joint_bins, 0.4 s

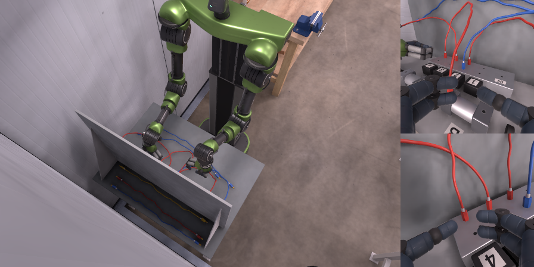R joints -11 6 91 -20 -95 -69, 536 -131 975, 21 34 -91, 13 92 37, 24, tips 0 -21 130, 12 20 131, -12 20 130. L joints -6 7 115 -14 -114 -87, 513 133 1127, 17 -48 -86, 5 88 -48, 24, tips 0 21 129, 12 -20 131, -12 -20 131. Torso joints 828. Base. Camera 900 476 2692, -34 -25 -91, -54 84 -3

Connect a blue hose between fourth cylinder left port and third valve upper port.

136 97 177 138 110 152 50 128 128 128 128 128 128 128 128 128 165 102 154 137 129 153 49 128 128 128 128 128 128 128 128 128 128 128 128 128
